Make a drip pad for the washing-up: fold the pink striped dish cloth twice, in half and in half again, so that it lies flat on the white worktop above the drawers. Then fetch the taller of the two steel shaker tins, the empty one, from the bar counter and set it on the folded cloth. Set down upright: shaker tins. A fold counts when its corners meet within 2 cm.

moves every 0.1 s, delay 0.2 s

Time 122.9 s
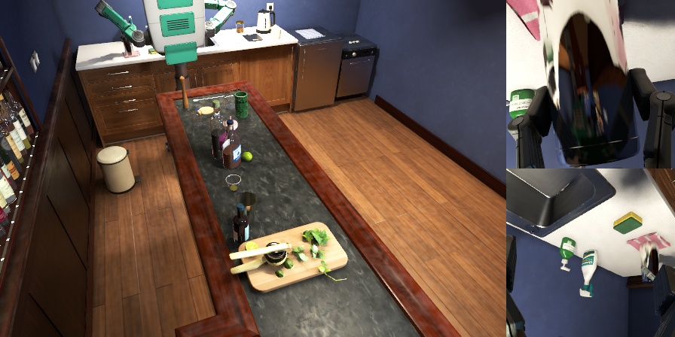C538 R340711999451580535442500419116e447684999 L201753999474577559409500459071e207661957

L501502499
L501502499
L501502498
L501498499
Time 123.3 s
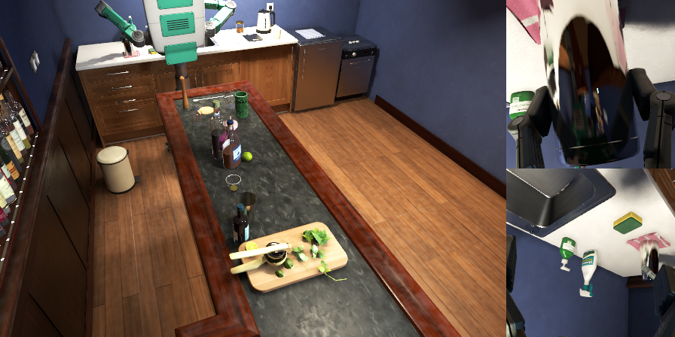C538 R340711999451580535442500419116e447684999 L201754999474577559409500459071e206662957

hold
hold
hold
hold
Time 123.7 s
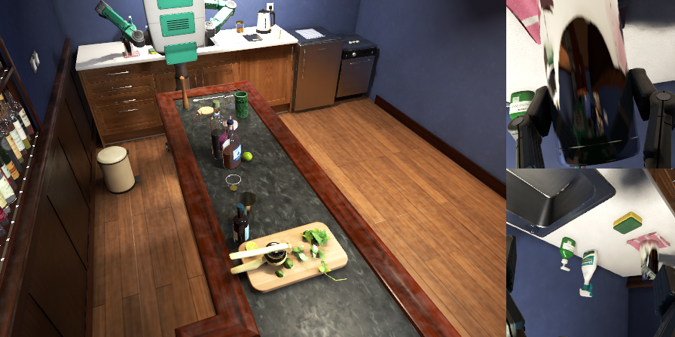C538 R340711999451580535442500419116e447684999 L201754999474577558409500459071e206661957

hold
L500499499500500500540
hold
hold
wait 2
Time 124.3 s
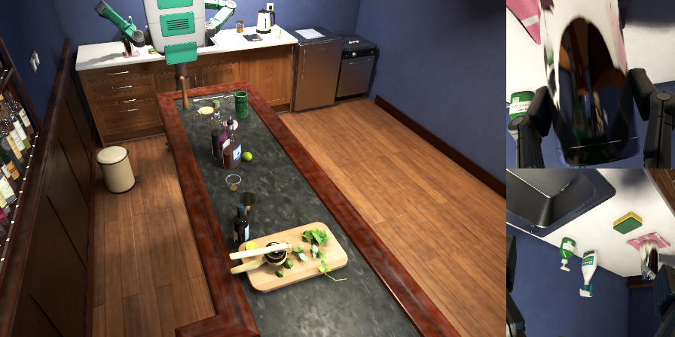C538 R340711999451580535442500419116e447684999 L201754999474577558409500459089e206661957

L501498498
L502495496
L504487490
L508478482
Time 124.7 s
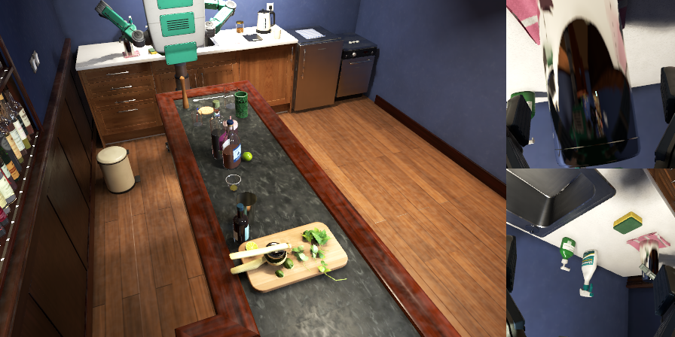C538 R340711999451580535442500419116e447684999 L201754999474577558409500459111e206661957

L512470474
L515466468
L516467463
L518471461
